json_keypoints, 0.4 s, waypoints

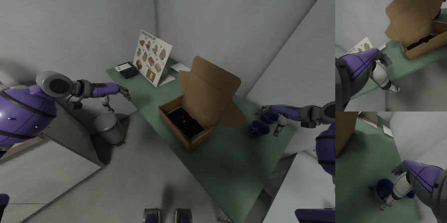R 428 -467 928, 0 0 -100, 99 17 0, 96, tips 15 -12 123, 21 106 124, 4 106 126, -13 107 122. L 485 218 996, 12 -12 -99, -70 70 -17, 73, tips 15 -3 124, 21 -91 125, 4 -91 125, -12 -91 122. Base. Head 0 51. Camera 134 0 1370, 63 0 -77, 0 -100 0
{"right": {"points": [427.5, -467.2, 1048.3, 370.5, -476.4, 928.2, 484.9, -457.0, 928.4], "thumb": [14.9, -12.1, 122.9], "index": [21.3, 105.9, 124.2], "middle": [4.0, 105.7, 125.7], "ring": [-12.7, 107.3, 121.9]}, "left": {"points": [471.3, 231.8, 1114.5, 453.1, 250.2, 988.5, 517.9, 185.3, 1003.9], "thumb": [14.7, -2.6, 124.4], "index": [20.8, -90.5, 125.2], "middle": [4.0, -90.6, 125.5], "ring": [-12.4, -91.0, 121.8]}, "base": [0.0, 0.0, 0.000], "head": [0.000, 0.884]}

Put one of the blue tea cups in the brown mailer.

{"right": {"points": [429.0, -470.8, 994.9, 372.1, -480.0, 874.7, 486.4, -460.4, 875.0], "thumb": [14.8, -12.5, 123.3], "index": [21.4, 105.8, 124.3], "middle": [4.0, 105.9, 125.7], "ring": [-12.6, 107.3, 122.0]}, "left": {"points": [471.4, 231.9, 1114.5, 453.1, 250.4, 988.5, 518.0, 185.3, 1004.0], "thumb": [14.7, -2.5, 124.3], "index": [20.7, -90.7, 125.1], "middle": [4.1, -90.8, 125.5], "ring": [-12.4, -91.2, 121.8]}, "base": [0.1, 0.2, 0.000]}
